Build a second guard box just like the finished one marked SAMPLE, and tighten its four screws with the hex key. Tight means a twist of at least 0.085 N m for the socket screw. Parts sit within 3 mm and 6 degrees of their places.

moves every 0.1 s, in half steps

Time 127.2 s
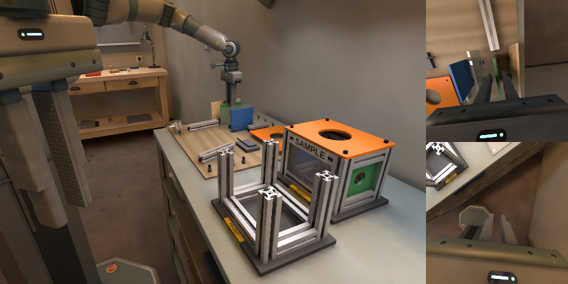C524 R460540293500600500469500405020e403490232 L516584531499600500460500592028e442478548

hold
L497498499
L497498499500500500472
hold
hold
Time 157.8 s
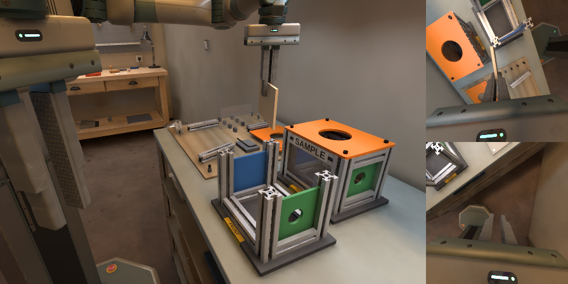C524 R460540293500600500469500405020e403489232 L534541408499600500400499490005e504483490

L520500368499464498500
L520502368499464498500
L522502369499466498500
L521502372499472498500
L520504375499478498500
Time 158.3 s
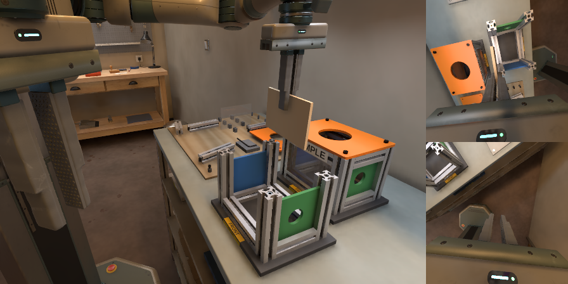C524 R460540293500600500469500405020e403489232 L539542379499600501406499465005e512484462

L514508395499486498500
L510512421499492498500
L506510455
hold
L500498500497500499500
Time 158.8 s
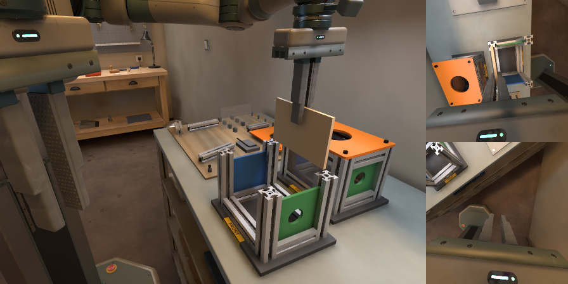C524 R460540292500600500469500405020e403489232 L541544365500600501408500461005e513485445

hold
hold
hold
hold
L497498503
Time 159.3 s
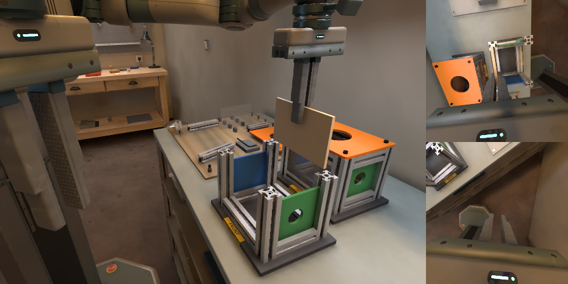C524 R460540292500600500469500405020e403489232 L541544365500600500408500461005e513485445

L498498505
hold
L498498505
hold
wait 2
L497500503
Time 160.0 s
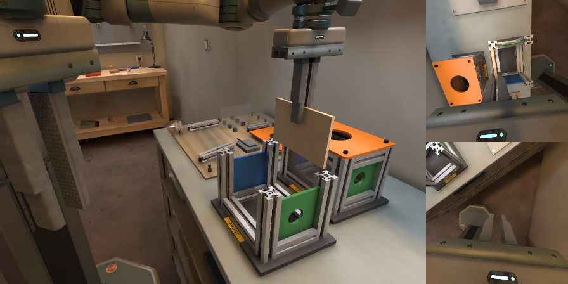C524 R460540292500600500469500405020e403489232 L541544365500600500408500461005e513485446

L499504507
L497506508
L497508508
L497510508
L498510505
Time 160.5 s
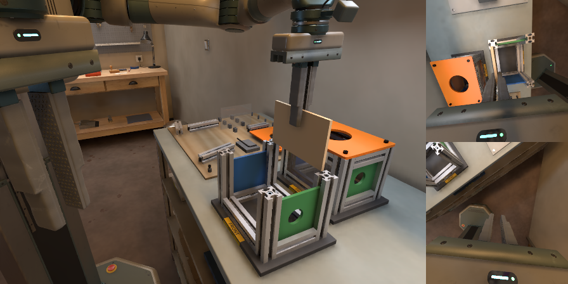C524 R460540293500600500469500405020e403489232 L541546366500600500408500461005e513486447

L498510505
L497510503
L499510503
L499508503
L499506503
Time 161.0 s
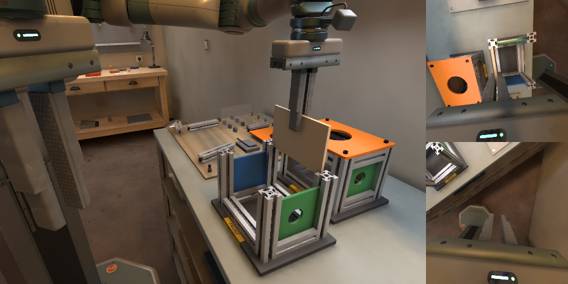C524 R460540292500600500469500405020e403489232 L541549367500600500408500461005e513488447

hold
hold
hold
L496526502
L495554502
L495584504
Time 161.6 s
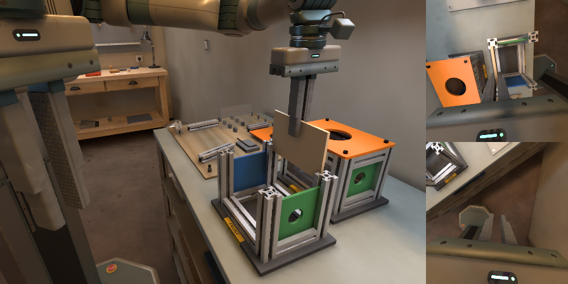C524 R460540292500600500469500405020e403489232 L541552366500600500408500461005e513490447

L498594505
L498598505
L498592505
L498572505
L497550503
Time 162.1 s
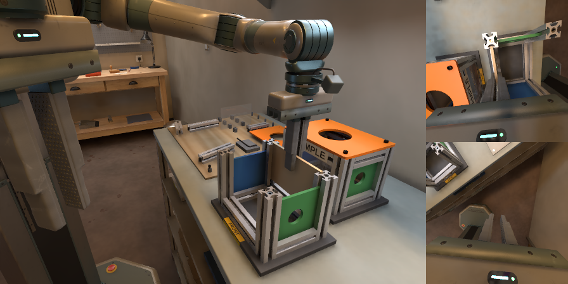C524 R460540292500600500469500405020e403489232 L541572367499600500408499461005e511501447

L497532503
L497524503
L497514503
hold
hold
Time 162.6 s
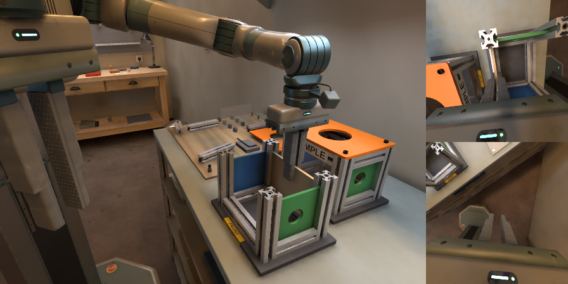C524 R460540292500600500469500405020e403489232 L541579367500600500408500461005e510504446

L499502503500500500515
L499496503
L499474503
L497442503
L497410503
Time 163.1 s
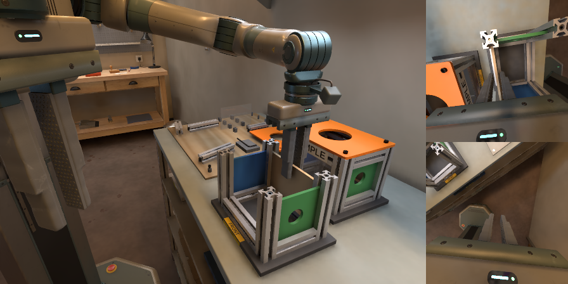C524 R460540293500600500469500405020e403489232 L541577367500600500408500461020e510502447

L497392508
L494402540500504500500
L489428577500508500508
L485462612500518500500
L482482626501528502500
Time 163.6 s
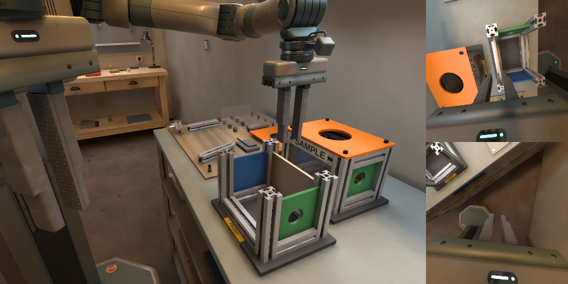C524 R460540292500600500469500405020e403489232 L539557377501600500406501465028e512493459

L480494632501536502500
L481496629501542502500
L481500627501544502500
L481502627501544502500
L481504627501542502500
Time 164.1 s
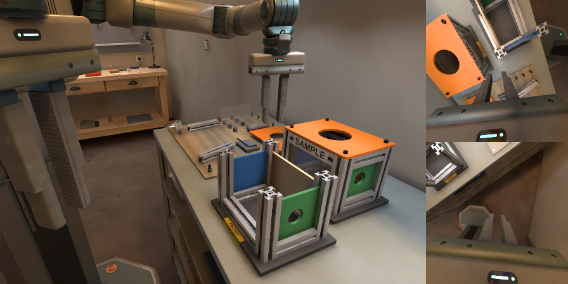C524 R460540293500600500469500405020e403489232 L536557403500600500400500492028e505491486

L481504629501542502500
L480506630501542502500
L480510632500542500500
L482510631500542500500
L482510631502542499500
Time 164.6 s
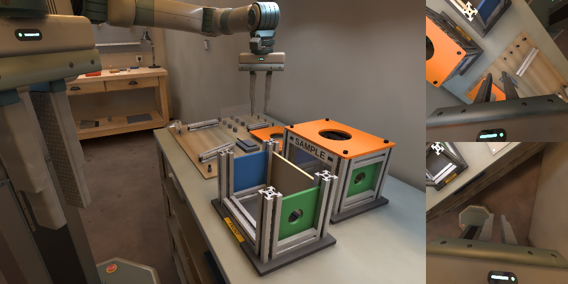C524 R460540293500600500469500405020e403489232 L532559435500600499404500528028e492490510

L482508631503544501500
L480508632501544502500
L482510631500542500500
L482512631500542500500
L482512631502542499500
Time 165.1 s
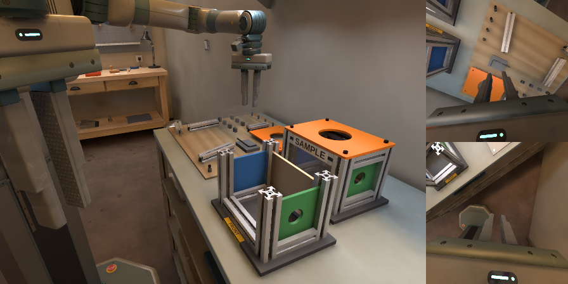C524 R460540293500600500469500405020e403489232 L528562464500600500418500558028e474486530

L480510630502544499500
L480514630500544500500
L480516630500542500500
L481520627500542500500
L482520625502542499500
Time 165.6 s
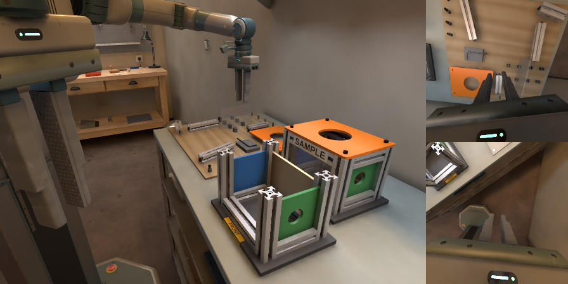C524 R460540293500600500469500405020e403489232 L524565493500600499441501581028e456481542

L482522620502538499500
L482522616502530499500
L485522597502520499500
L489522573
L492516541
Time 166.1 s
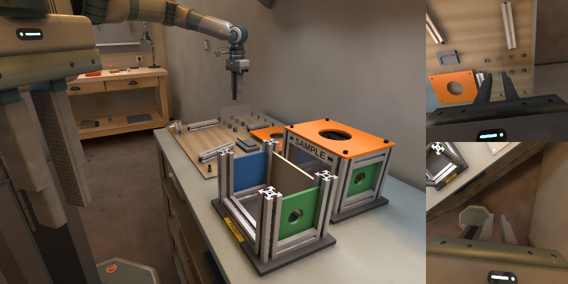C524 R460540293500600500469500405020e403489232 L521571516500600500460500592028e446477547

L497506519
hold
hold
hold
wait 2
L497496497
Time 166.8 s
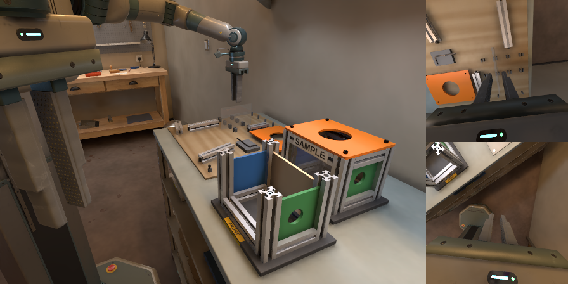C524 R460540293500600500469500405020e403489232 L521572519500600500460500592028e445477547

L498496495
hold
hold
hold
hold
L497520499
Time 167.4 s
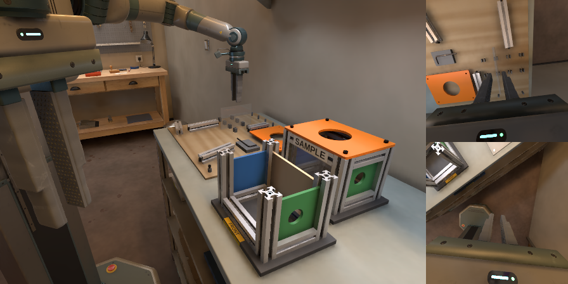C524 R460540293500600500469500405020e403489232 L521572518500600500460500592028e445477547

L497542499
L497560499
L500562500500502500500
L498550501
L498532501500500500500
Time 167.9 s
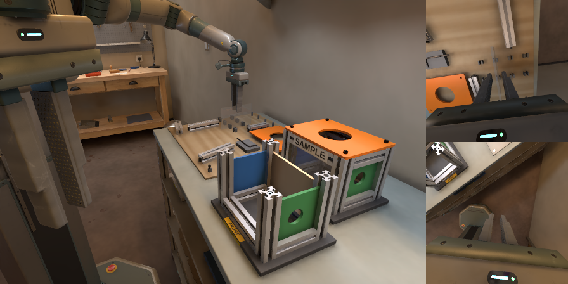C524 R460540293500600500469500405020e403489232 L522584518500600500461500592028e449480545

L497514499
hold
hold
L497498499500500500472
hold
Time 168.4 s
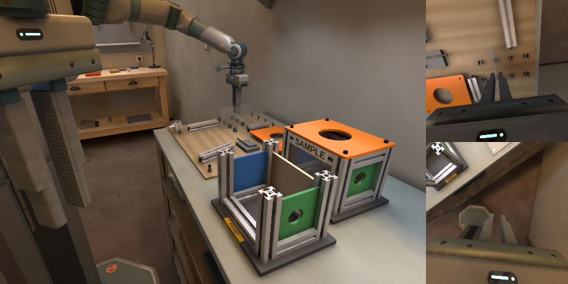C524 R460540293500600500469500405020e403489232 L521586518500600500460500592011e449481545

hold
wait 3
L497472499
L498440496
L498404490
L495384478500498500500
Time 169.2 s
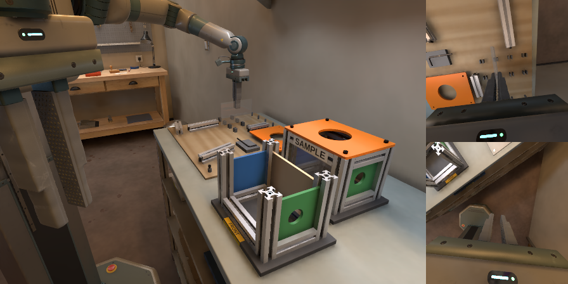C524 R460540293500600500469500405020e403489232 L522578518500600500460500592005e447479546

L491390447500492500500
L490408410500484500500
L491432383500474500500
L490446371500466500500
L488458363498462501500e564516471
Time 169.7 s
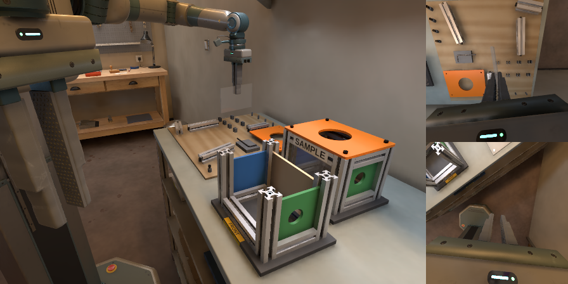C524 R460540293500600500469500405020e403489232 L520560502500600501450500587005e450478545

L489464360498460501500e574514464
L490468362498460501500
L488470363500458500500
L487474363500458500500
L486476362498458501500
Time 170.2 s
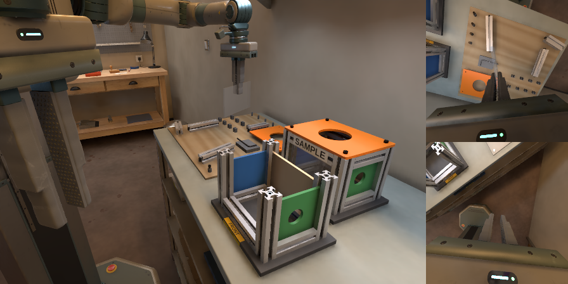C524 R460540293500600500469500405020e403489232 L518552468500600501424500564005e466481536

L488476361498458501500
L490476362498458501500e596512415
L491480364500458500500e595506409
L489482364499458498500e590506402
L488482363499460498500
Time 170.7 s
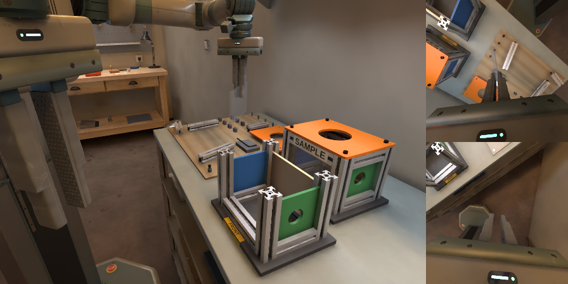C524 R460540293500600500469500405020e403489232 L517548438500600500407500537005e487484517

L488482361500460500500
L489482360498458501500
L489482360498458501500
L487482363497458499500
L485482364499458498500
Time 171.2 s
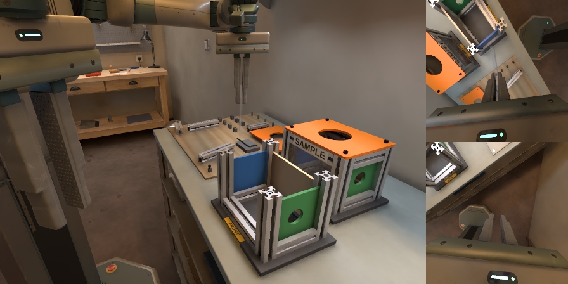C524 R460540293500600500469500405020e403489232 L515544407499600500400499506005e504486490

L485484364499458498500
L488486361499458498500e540496359
L489490360499460498500e531492361
L490492362499460498500
L489496364497466499500
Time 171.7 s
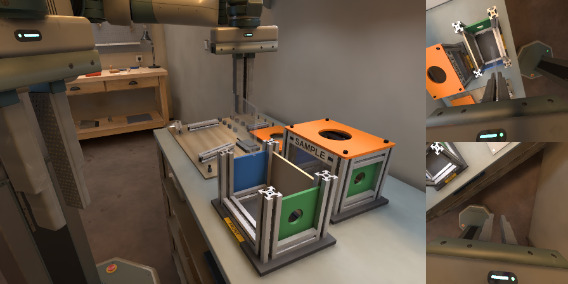C524 R460540293500600500469500405020e403489232 L513542379500600501403500477005e513485460

L488500372497472499500
L490506390497482499500
L492510418499490498500
L496508453
L498502481
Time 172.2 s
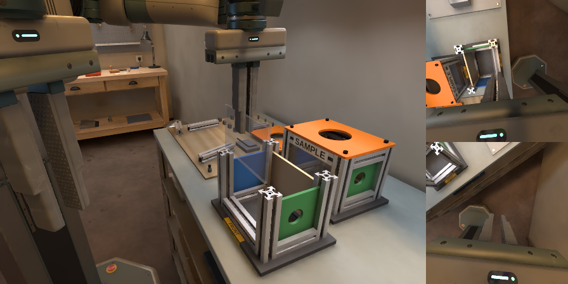C524 R460540292500600500469500405020e403489232 L511544353500600501408500461005e513486437

hold
L497498503498500501500
hold
hold
L499504507
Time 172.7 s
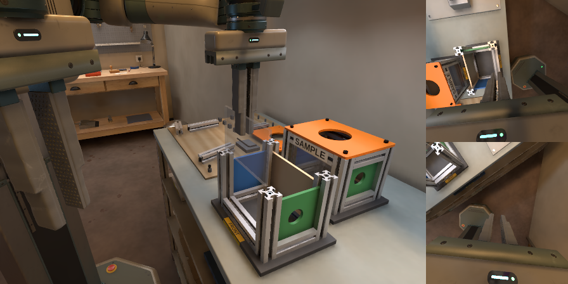C524 R460540293500600500469500405020e403489232 L511544352500600500408500460005e513486437

L500510511
L500510511
hold
hold
hold
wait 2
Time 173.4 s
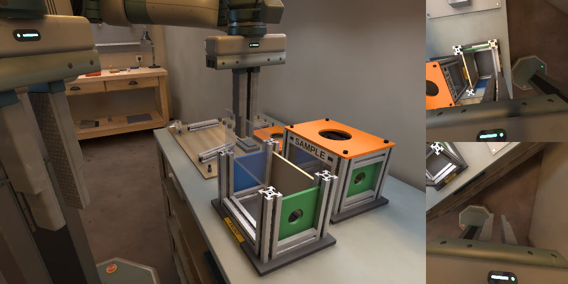C524 R460540292500600500469500405020e403489232 L511546353500600500408500460005e513487438

L498498505
L499498507
hold
hold
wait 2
L497502503
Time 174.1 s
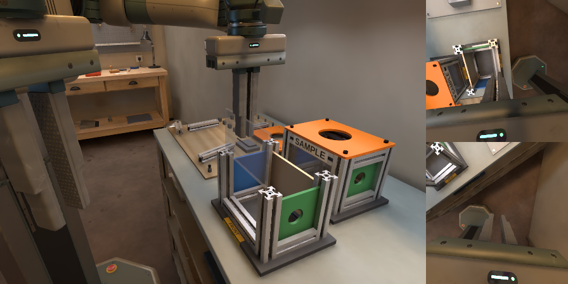C524 R460540292500600500469500405020e403489232 L511546354500600500408500460005e513487438

L497506503
L497508503
L497508503
L499508503
L500508504
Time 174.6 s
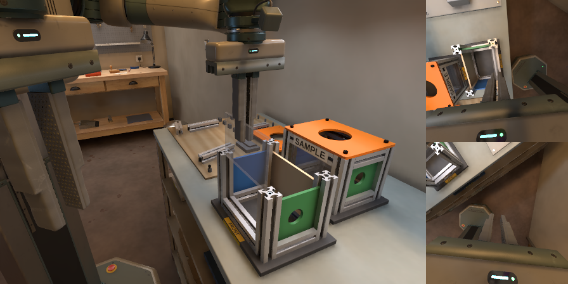C524 R460540292500600500469500405020e403489232 L511548354500600500408500460005e513489439

L500504504500498500500
L497500503
hold
L497498503
hold
L497500503
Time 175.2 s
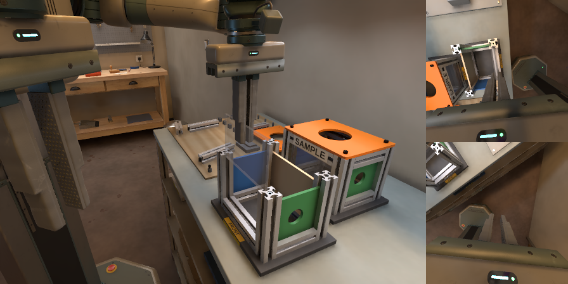C524 R460540292500600500469500405020e403489232 L511549354500600500408500460005e513489439

L497522503
L497548503
L497578503
L497594503
L496602506
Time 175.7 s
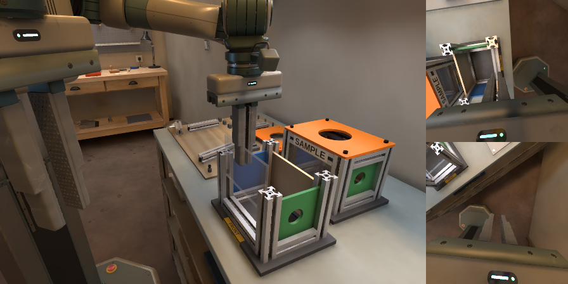C524 R460540292500600500469500405020e403489232 L511561354500600500408500460005e512496439

L496598506
L496578506
L498554505
L498536505
L498526505
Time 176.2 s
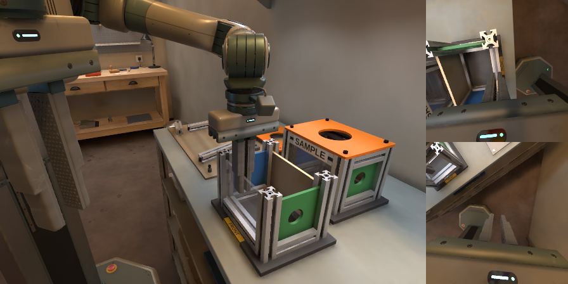C524 R460540292500600500469500405020e403489232 L511578354500600500408500460005e509505439

L498516505
hold
hold
L499504507500500500515
L499500507
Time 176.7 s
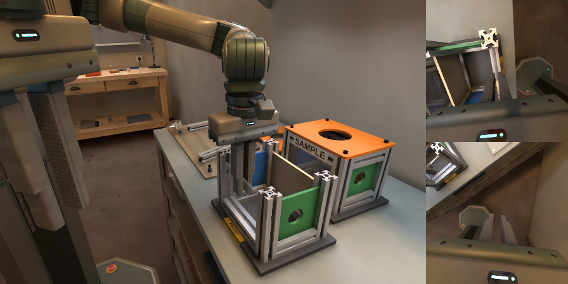C524 R460540292500600500469500405020e403489232 L511579354500600500408500460010e509506439

L499478507
L499444503
L497410503
L495392509500502500500
L493398534500508500500
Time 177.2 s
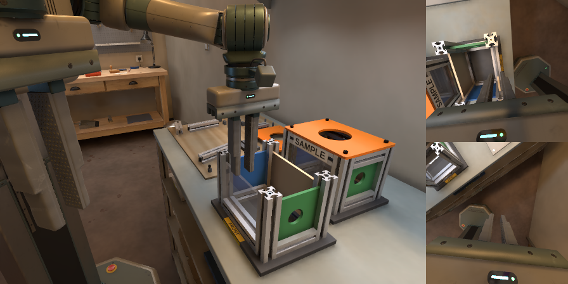C524 R460540292500600500469500405020e403489232 L511564355500600500408500461020e511499440

L490418561500516500500
L488452589500526500500
L485482603501536502524
L484506606501542502500
L483518604503544501500
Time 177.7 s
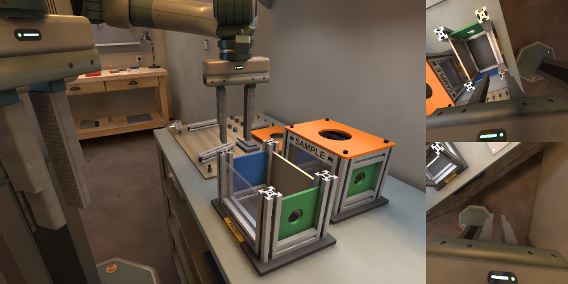C524 R460540293500600500469500405020e403489232 L508557375500600499401500483044e512494458

L482526600503544501500
L484530600502544499500
L484534600500544500500
L483534598501544502500
L483536598501544502500
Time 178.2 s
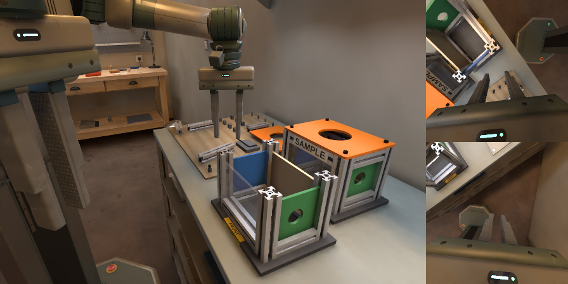C524 R460540293500600500469500405020e403489232 L505564396500600500402500518044e507496479

L482538596501544502500
L482540596500544500500e461500588
L485540597500544500500
L482542596500544500500
L480542597500544500500
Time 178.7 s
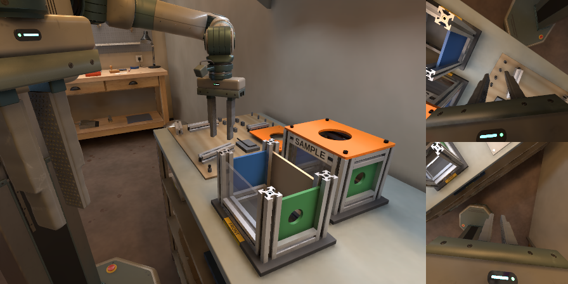C524 R460540293500600500469500405020e403489232 L502573415500600500412500547044e497496500

L481544594500544500500
L485546592502544499500
L484550591502542499500
L483552589501538502500
L486550576501528502500
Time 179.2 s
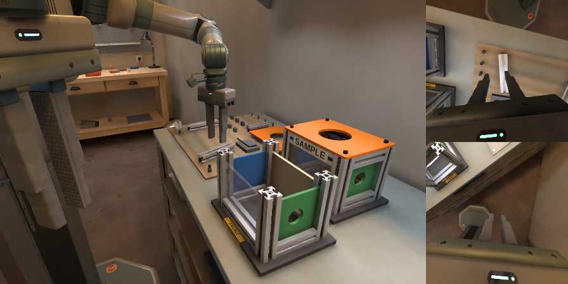C524 R460540293500600500469500405020e403489232 L498583436500600500432500573044e485496517

L490544560500516500500
L494528536
hold
hold
hold
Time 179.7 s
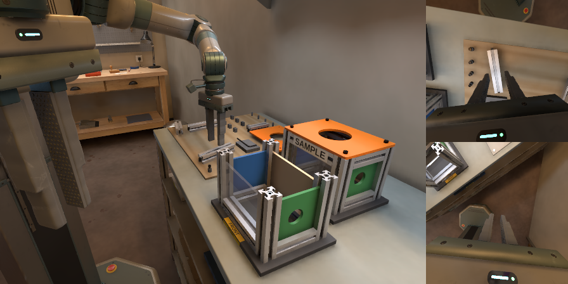C524 R460540293500600500469500405020e403489232 L497590444500600500437500578044e479497523

hold
hold
L497498499
L497498497
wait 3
L499518498500502500500
